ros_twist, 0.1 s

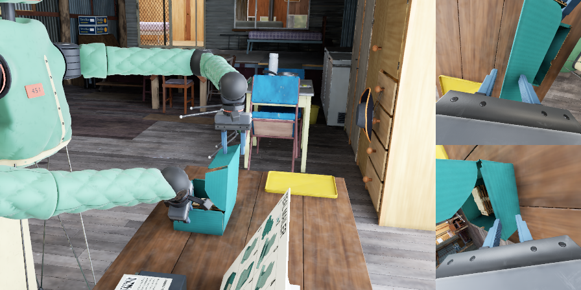R 676 -102 74, -2 66 -75, 4 -75 -66, 31. L 780 70 231, 4 0 -100, -100 -4 -4, 47. Base. Camera 1018 -1161 646, -22 93 -30, 97 23 1

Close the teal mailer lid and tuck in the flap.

right_twist: {linear: {x: 0.000, y: 0.000, z: 0.000}, angular: {x: 0.00, y: 0.00, z: 0.00}}
right_gripper: {position: 0.029}
left_twist: {linear: {x: -0.142, y: -0.005, z: -0.037}, angular: {x: 0.01, y: -0.18, z: -0.01}}
left_gripper: {position: 0.047}
cmd_vel: {linear: {x: 0.000, y: 0.000}, angular: {z: 0.00}}
